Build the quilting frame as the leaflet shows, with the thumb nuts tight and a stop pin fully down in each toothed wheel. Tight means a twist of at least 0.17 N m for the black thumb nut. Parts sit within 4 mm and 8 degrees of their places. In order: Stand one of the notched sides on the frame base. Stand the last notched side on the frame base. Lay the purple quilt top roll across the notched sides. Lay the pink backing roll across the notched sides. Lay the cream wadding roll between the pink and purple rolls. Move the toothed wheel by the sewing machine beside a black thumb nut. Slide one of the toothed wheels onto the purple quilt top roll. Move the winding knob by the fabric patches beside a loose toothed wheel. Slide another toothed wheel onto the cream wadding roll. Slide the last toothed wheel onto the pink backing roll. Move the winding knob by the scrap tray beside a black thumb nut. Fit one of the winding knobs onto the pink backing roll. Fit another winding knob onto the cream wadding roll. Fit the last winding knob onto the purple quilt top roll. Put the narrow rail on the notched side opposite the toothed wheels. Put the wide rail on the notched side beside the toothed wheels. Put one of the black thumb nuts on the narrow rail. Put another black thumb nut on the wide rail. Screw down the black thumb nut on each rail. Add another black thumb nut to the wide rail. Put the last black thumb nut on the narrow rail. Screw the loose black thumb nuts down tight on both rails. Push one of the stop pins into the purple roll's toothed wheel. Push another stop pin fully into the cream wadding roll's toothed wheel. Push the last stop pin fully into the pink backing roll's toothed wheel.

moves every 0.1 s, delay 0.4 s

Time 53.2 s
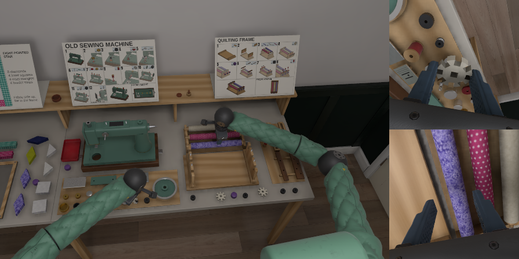C552 R542824489498598519490481598051e657780424 L443821403482597513446501416044e376747298

R500515501
R500508500
hold
R501499499
R501499499500500501460
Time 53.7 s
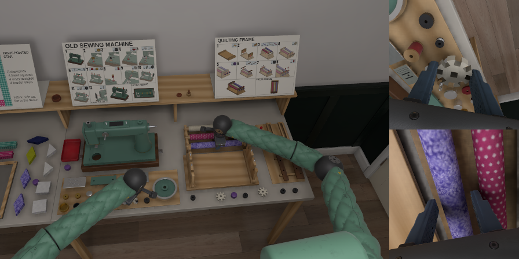C552 R542840492498598519489481598046e655786423 L443821403482597513446501416044e376747298

R501498499500500501460
R501498499500500500460
R501498499500500500467
hold
hold
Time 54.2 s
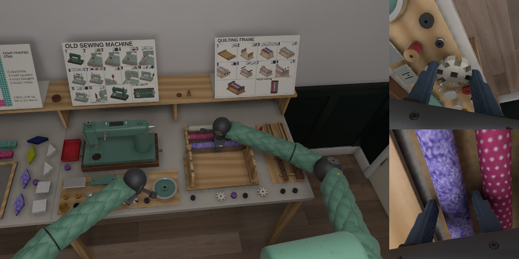C552 R542843492498598519490481598046e654788422 L443821403482597513446501416044e376747298

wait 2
R501490499
R501480498
R501468496499500500500
R501461494
R502456490497500499500
R503454485495500499500
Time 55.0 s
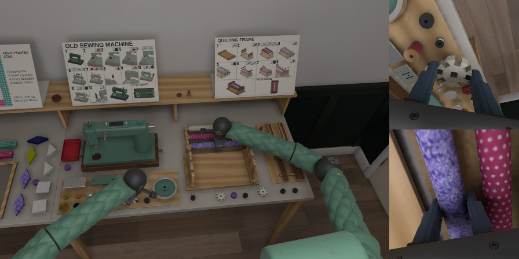C552 R542842492498598519490481598033e655787422 L443821403482597513446501416044e376747298

R504456477493500499500
R505464471492500499500
R505482466491500499500e500503499
R505500465491500499500
R502510472493500499500
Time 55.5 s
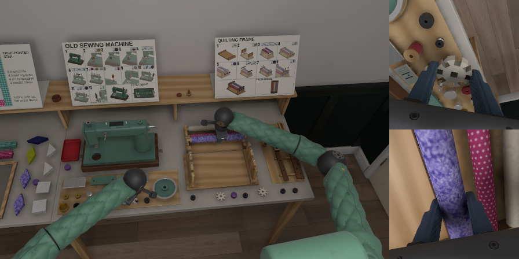C552 R542825489498599516490484598033e656778425 L443821403482597513446501416044e376747298

R500510481
R499506491498500500500
hold
hold
hold
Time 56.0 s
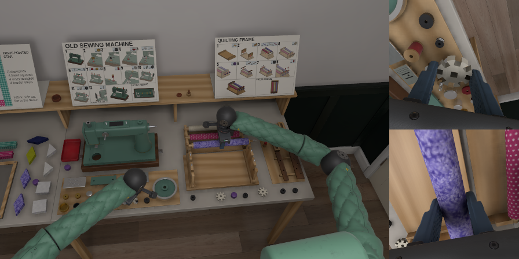C552 R544815472500600501489499599033e659778424 L443821403482597513446501416044e376747298

hold
R502500501
R503502502
R503503502
R503502500
R501502499
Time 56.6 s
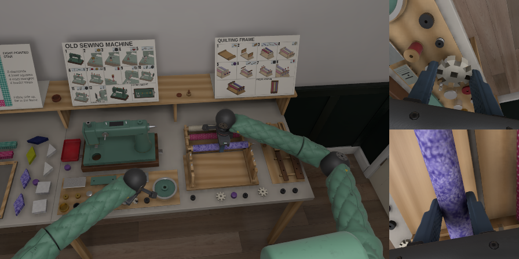C552 R544817470500600499489501599033e659780424 L443821403482597513446501416044e376747298

R499502498
R501502499
R503502500
R503503500
R500503499
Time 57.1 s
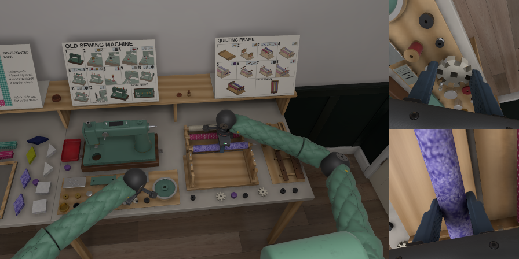C552 R544820471500600499489501599033e660780424 L443821403482597513446501416044e376747298

R500504499
R501506499501500501500
R502508499
R501509500
R500508500
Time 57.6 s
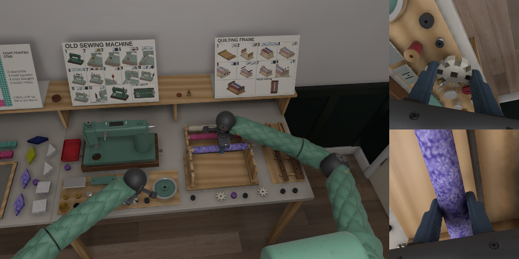C552 R544822471501600499489501599033e660781423 L443821403482597513446501416044e376747298

R500506500
R501504499500500500500
R501502499
hold
hold
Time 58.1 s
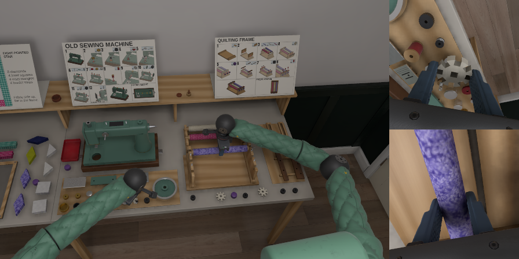C552 R544827471500600500489500599033e660784422 L443821403482597513446501416044e376747298

R501499499500500500514
R501499499500500500509
hold
hold
hold
hold
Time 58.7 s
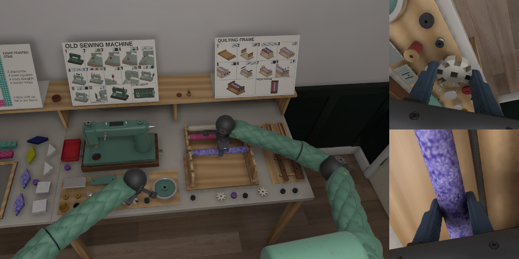C552 R544828471500600500489500599033e660785422 L443821403482597513446501416044e376747298

R501490499
R501481499
R501471499
R501467501
R499470512502500500500
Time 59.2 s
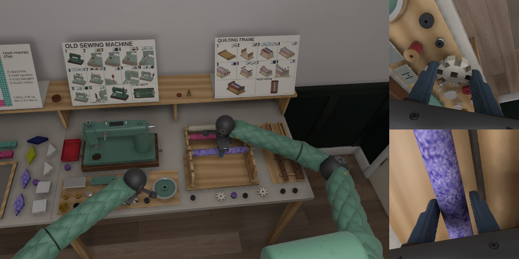C552 R544829471500600500489500599042e660785422 L443821403482597513446501416044e376747298

R497478524505500500504
R495488536507500501500
R495494543509500501506
R495498543509500501500e479495505
R496497539508499501500e479498504
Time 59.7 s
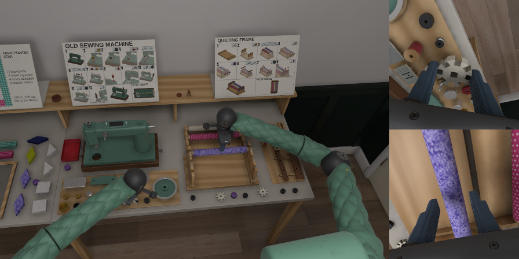C552 R544815473500600501489499599042e659778424 L443821403482597513446501416044e376747298

R498497529507499500500
R499497519505500500500
R499498509
R500499502
hold
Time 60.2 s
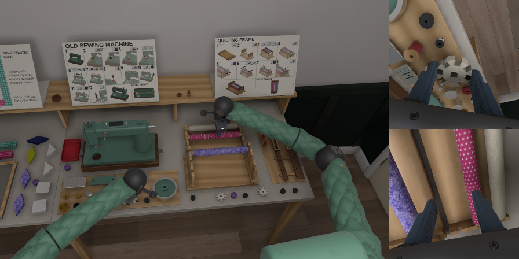C552 R541813495498599514489486598048e652773427 L443821403482597513446501416044e376747298

hold
hold
R501507501
R501516504501500501503
R501528506
R502534507500501500495
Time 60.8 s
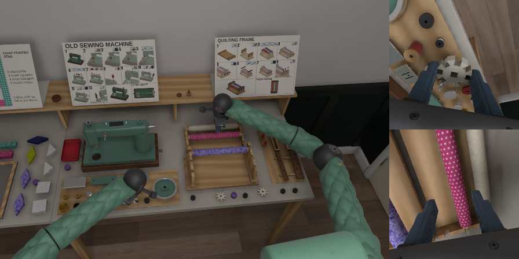C552 R540812500499598518489482598048e650772428 L443821403482597513446501416044e376747298

R501538507
R501537507501500501500
R501534505501500501505
R502528505
R501522503
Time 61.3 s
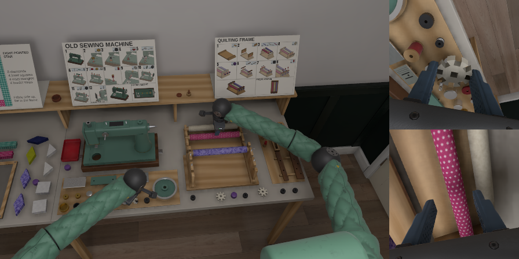C552 R540824503498598519489481598051e648777427 L443821403482597513446501416044e376747298

R500514501
R500507500
R501502500
hold
hold
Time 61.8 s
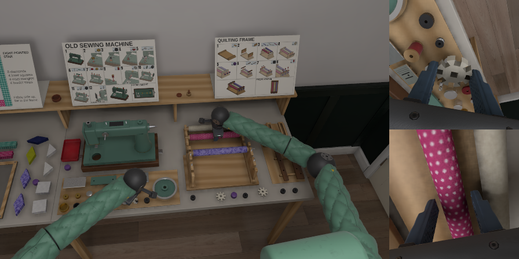C552 R540841506498598519490481598046e646784425 L443821403482597513446501416044e376747298

R501498499500500500460
R501498499500500500460
R501498499500500500460
R501498499500500500490
R501498499500500500490
R501498499500500500490
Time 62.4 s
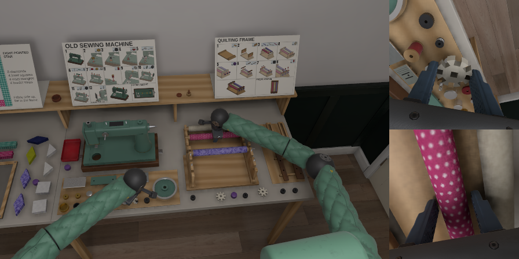C552 R540844507498598519490480598046e645785424 L443821403482597513446501416044e376747298

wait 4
R501488498
R502477495
R503466487499500500500
R505462479498500500500
R505459472497500500500e508492501
R505459467496500500500
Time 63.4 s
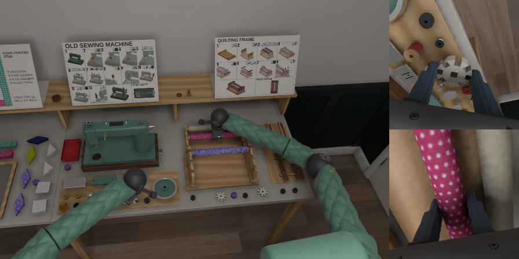C552 R540843507498598519490481598033e646784425 L443821403482597513446501416044e376747298

R504459461496500499500
R505461458496500499500
R506465454496500499500
R506469452496500500500
R507474449495500500500
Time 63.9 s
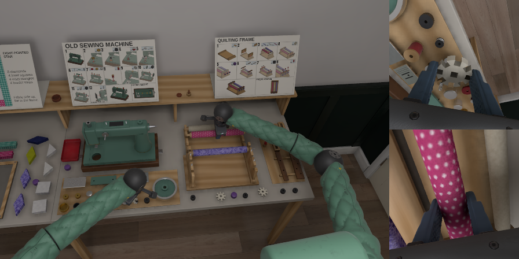C552 R542824495498599516490484598033e653778425 L443821403482597513446501416044e376747298

R507481448495500499500e511493499
R506493446495500499500e513490499
R505505446495500499500e510501497
R505520453494500499500e506515495
R503529462495500500500
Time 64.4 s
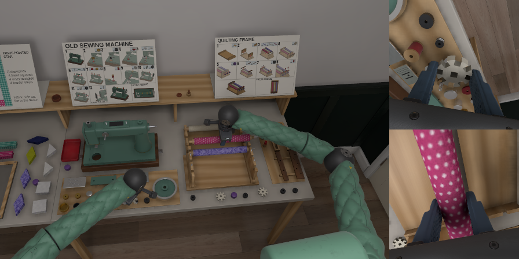C552 R545807471499600510490490599033e662774425 L443821403482597513446501416044e376747298

R501527473496500500500
R501519482
R501507491
hold
R501498499
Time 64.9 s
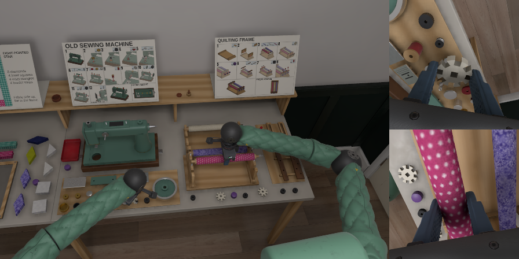C552 R547812446500600501490499599033e669776422 L443821403482597513446501416044e376747298

hold
hold
hold
R501501500
R500503501
R501504500
